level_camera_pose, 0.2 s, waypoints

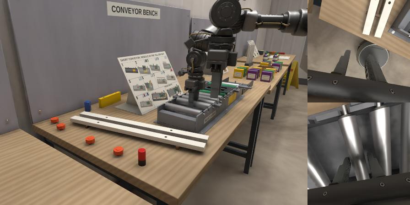R 186 326 930, 0 100 0, 58 0 81, 39. L 179 168 585, 0 100 0, 41 0 91, 39. Base. Camera 1214, 0 33 95, 100 -1 0
R547582483500600500558500581039 L545542396500600500541500591039 B500500500

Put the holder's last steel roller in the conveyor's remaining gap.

R547571484500600500559500581039
